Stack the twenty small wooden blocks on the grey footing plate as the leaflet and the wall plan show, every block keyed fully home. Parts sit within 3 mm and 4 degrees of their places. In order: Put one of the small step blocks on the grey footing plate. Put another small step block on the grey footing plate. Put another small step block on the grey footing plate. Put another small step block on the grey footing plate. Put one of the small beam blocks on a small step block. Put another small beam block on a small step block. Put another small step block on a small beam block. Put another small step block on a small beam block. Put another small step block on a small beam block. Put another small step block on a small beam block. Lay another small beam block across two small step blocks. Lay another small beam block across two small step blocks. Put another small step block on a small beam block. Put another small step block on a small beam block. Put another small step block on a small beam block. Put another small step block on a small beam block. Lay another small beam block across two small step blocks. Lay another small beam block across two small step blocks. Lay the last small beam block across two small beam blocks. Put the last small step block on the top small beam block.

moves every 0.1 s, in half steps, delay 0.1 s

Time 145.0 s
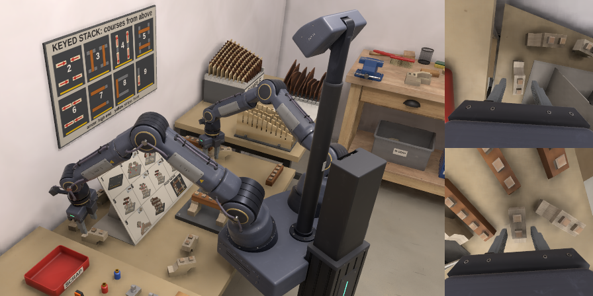C531 R505767670500600500579500561050e559664634 L405754538506598520529479593054e462648517

R503510499
R503508499
R502508501
R502506501
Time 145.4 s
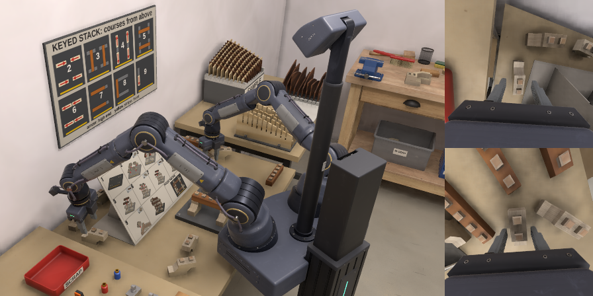C531 R505769670500600500579500561050e559665634 L405754538506598520529479593054e462648517

hold
hold
R503498499502502501460
R503498499502502501460
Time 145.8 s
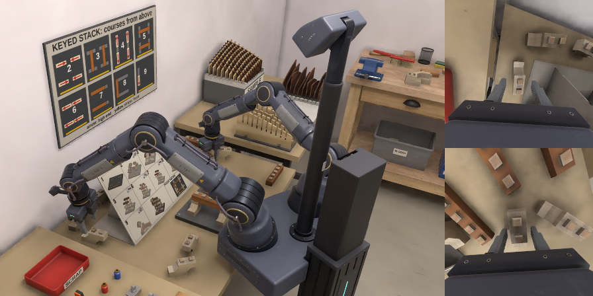C531 R505770670500600500579500561050e559666634 L405754538506598520529479593054e462648517

R503498499500500500460
hold
R502500501499500502460
R503500499499500502470
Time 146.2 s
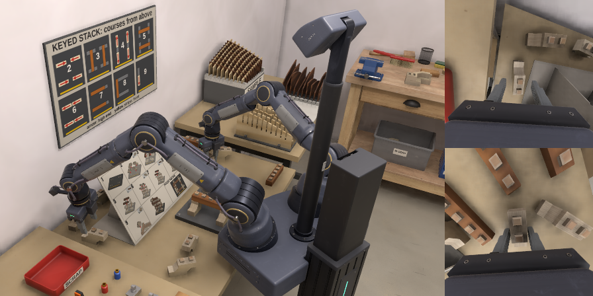C531 R505770670500600500579500561030e558666634 L405754538506598520529479593054e462648517

R503500499500500500500
hold
hold
hold
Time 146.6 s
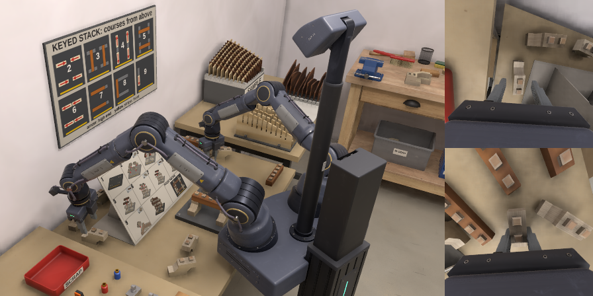C531 R505770670500600500579500561029e559666634 L405754538506598520529479593054e462648517

hold
R503488499
R503472499
R502452501
R502436501
R502420501
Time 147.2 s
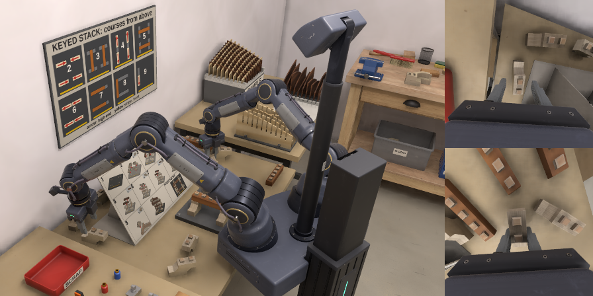C531 R505765670500600500579500561029e560662633 L405754538506598520529479593054e462648517

R500412494
R502412479500496500500
R505420461500490500500
R506444436500486500500
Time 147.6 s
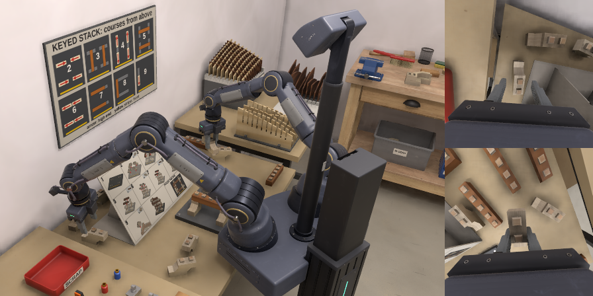C531 R505749669500600500579500561029e564652629 L405754538506598520529479593054e462648517

R507468417500482500500
R507486410500478500500 L502498501
R506496410498478499500
R506498408498480499500
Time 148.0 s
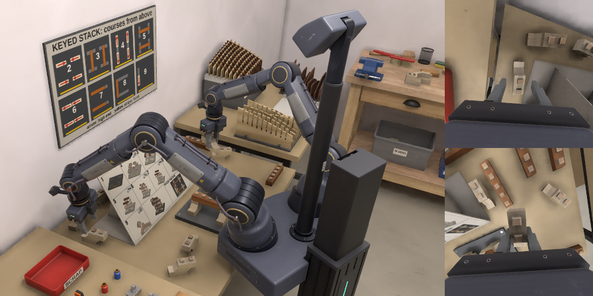C531 R506738651499600501569500572029e568641622 L405754538506598520529479593054e462648517

R505496405500478500500
R507496406500478500500
R509498407500478500500
R509500411500480500500
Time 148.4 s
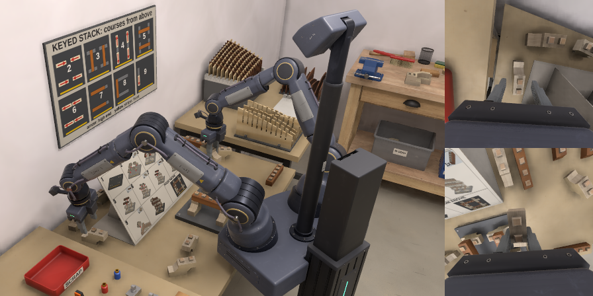C531 R506738631500600501557500582029e569635615 L405754538506598520529479593054e462648517

R507502421500482500500
R506512440497486501500
R505520461497490501500
R504522480
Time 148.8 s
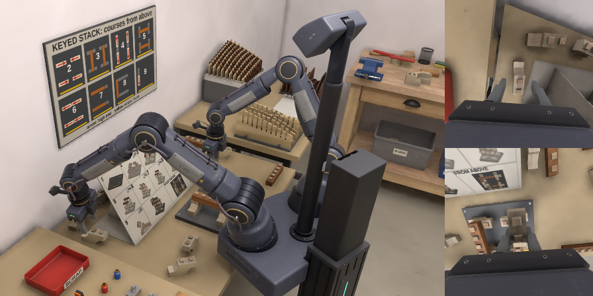C531 R507739614499600501545500589029e569631609 L405754538506598520529479593054e462648517

R503518493500498500500
R503510497
hold
hold
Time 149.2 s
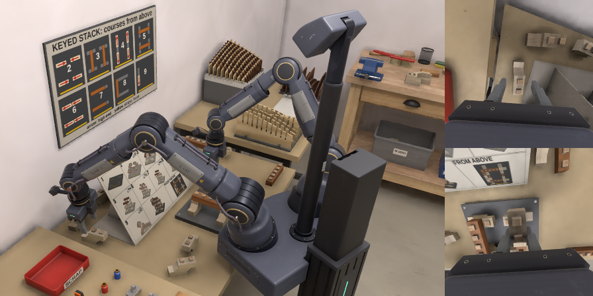C531 R508743611499600500543500591029e567633609 L405754539506598520529479593054e462648517

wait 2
R504500501
hold
R506502500
R504502500
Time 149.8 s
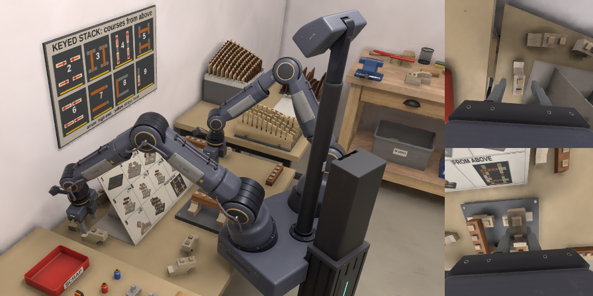C531 R508744612499600500543500591029e567633609 L405754538506598520529479593054e462648517

R503504499
R502504501
R502504501
hold
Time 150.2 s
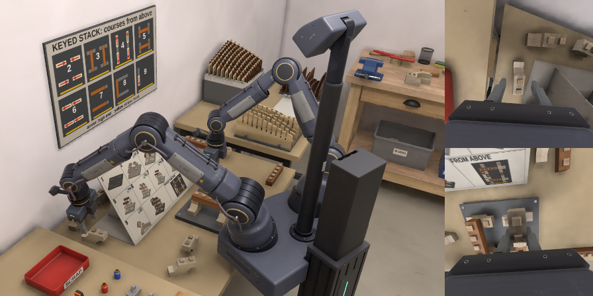C531 R508745612499600500543500590029e567633609 L405754538506598520529479593054e462648517

R504502500
R504504500
R503504499
R504506501
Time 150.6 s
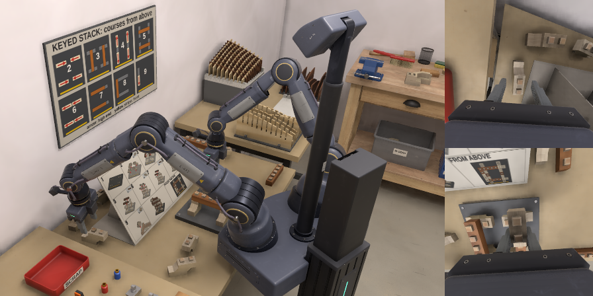C531 R508745611499600500543500590029e566633609 L405754538506598520529479593054e462648517

R504506501
R504504501
R502504501
R502504501
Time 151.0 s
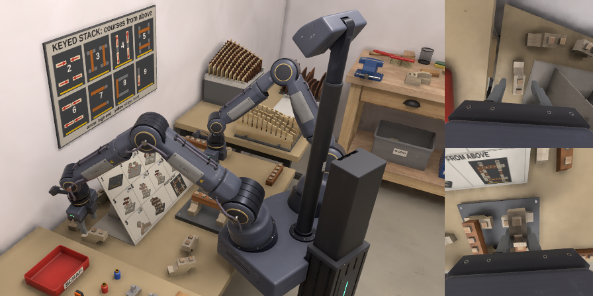C531 R508747612499600500543500591029e566634610 L405754538506598520529479593054e462648517

R502502501
R503502499
R503504499
R503506499
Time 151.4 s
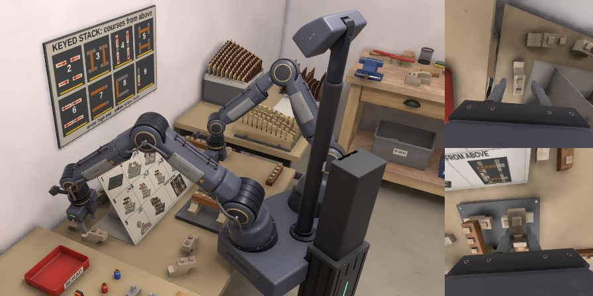C531 R508747612500600500543500590029e565634610 L405754538506598520529479593054e462648517

R502498501
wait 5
R504500500
R504502500
hold
hold
R503498499
hold
hold
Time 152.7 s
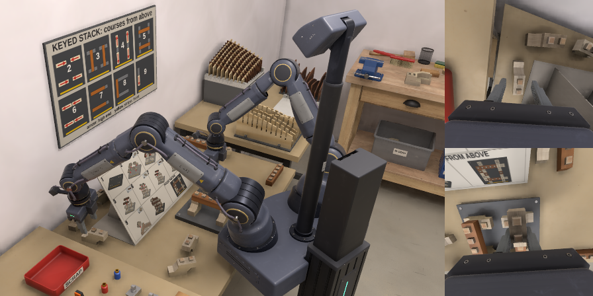C531 R508747612499600500543500590029e565634610 L405754538506598520529479593054e462648517

hold
R502498501500500500521
hold
hold
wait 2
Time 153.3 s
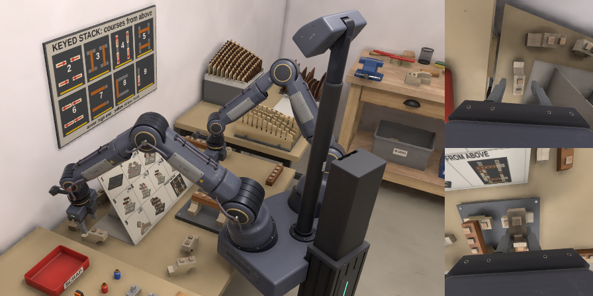C531 R508747612500600500543500590029e565634609 L405754538506598520529479593054e462648517

hold
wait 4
R503496499
R503486499
R502470501
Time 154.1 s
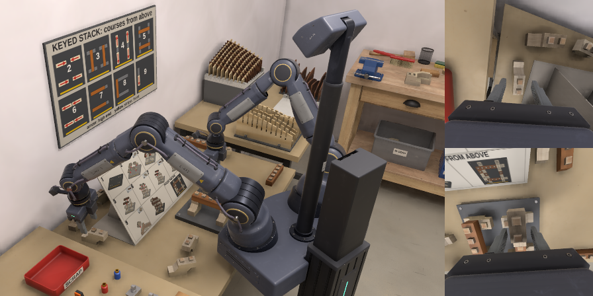C531 R508747612500600500543500590050e565634609 L405754538506598520529479593054e462648517

R504452501
R503444514500498500500
R506456545500492500500
R509476575500486500500
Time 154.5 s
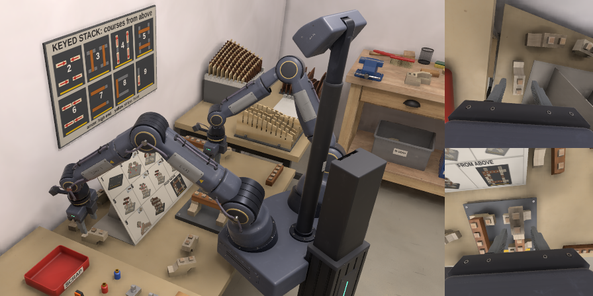C531 R508738613499600500542500591050e570631609 L405754538506598520529479593054e462648517

R512498589501484498500
R515508594501484498500
R515512592500484500500
R515512592500482500500
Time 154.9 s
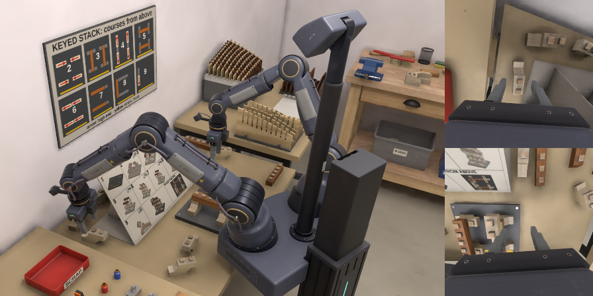C531 R510736629500600500533500594050e573633617 L405754539506598520529479593054e462648517

R512510589502482501500
R512510589502482501500
R513510587500484500500
R514510589500484500500
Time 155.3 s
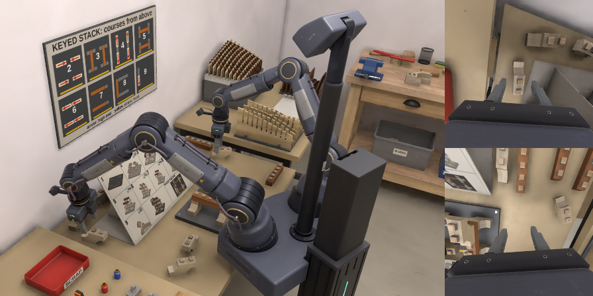C531 R512739651500600500518500598050e575640626 L405754538506598520529479593054e462648517

R512510591502482501500
R511512592502482501500
R512512591500484500500
R511518586500484500500
